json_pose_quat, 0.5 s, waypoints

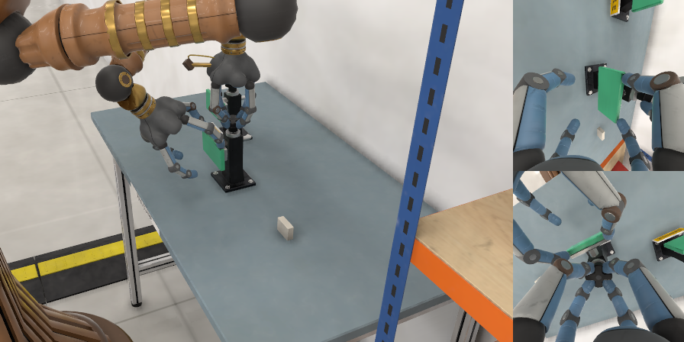R 596 -71 185, 0 0 -100, 95 32 0, 24, tips 0 -22 179, 22 0 179, 0 23 178, -22 1 178. L 496 -72 123, 67 0 -74, 52 71 48, 121, tips 0 70 179, 70 0 179, 0 -70 179, -70 0 180. Base. Camera 45 -1270 826, 39 76 -52, 89 -45 2
{"right": {"position": [0.596, -0.071, 0.185], "rotation": [0.002, -0.582, -0.813, 0.001], "gripper": 0.024, "thumb": [0.000, -0.022, 0.179], "index": [0.022, 0.000, 0.179], "middle": [0.000, 0.023, 0.178], "ring": [-0.022, 0.001, 0.178]}, "left": {"position": [0.496, -0.072, 0.123], "rotation": [0.335, 0.357, 0.861, 0.138], "gripper": 0.121, "thumb": [0.000, 0.070, 0.179], "index": [0.070, 0.000, 0.179], "middle": [0.000, -0.070, 0.179], "ring": [-0.070, 0.000, 0.180]}, "base": [0.000, 0.000, 0.000]}

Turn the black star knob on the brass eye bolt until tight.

{"right": {"position": [0.596, -0.071, 0.187], "rotation": [0.001, -0.892, -0.453, 0.003], "gripper": 0.010, "thumb": [0.000, -0.011, 0.174], "index": [0.007, -0.001, 0.172], "middle": [-0.002, 0.009, 0.171], "ring": [-0.009, -0.001, 0.172]}, "left": {"position": [0.496, -0.072, 0.120], "rotation": [0.330, 0.358, 0.863, 0.137], "gripper": 0.118, "thumb": [0.000, 0.068, 0.179], "index": [0.071, 0.000, 0.179], "middle": [0.000, -0.071, 0.179], "ring": [-0.068, -0.001, 0.179]}}
